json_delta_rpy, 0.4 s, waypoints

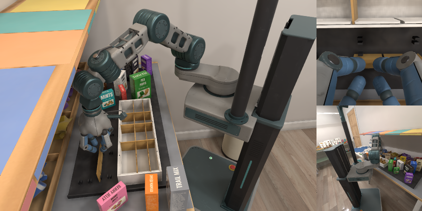R 329 516 83, 4 3 -100, 11 99 4, 24, tips 0 -21 157, 21 0 157, 0 21 157, -21 0 158. Base. Camera -158 868 704, 42 -66 -62, -85 -53 -1

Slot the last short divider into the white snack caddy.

{"arm": {"position": {"x": 0.7, "y": 0.5, "z": -26.4}, "rotation": {"roll": -0.1, "pitch": 0.0, "yaw": 0.0}, "thumb": {"thumb_x": 0.0, "thumb_y": -0.2, "thumb_z": 0.1}, "index": {"index_x": 0.4, "index_y": 0.0, "index_z": 0.2}, "middle": {"middle_x": 0.0, "middle_y": 0.4, "middle_z": 0.1}, "ring": {"ring_x": -0.4, "ring_y": 0.0, "ring_z": 0.2}}, "base": {"forward": -0.1, "left": 0.0, "turn_left": 0.0}}
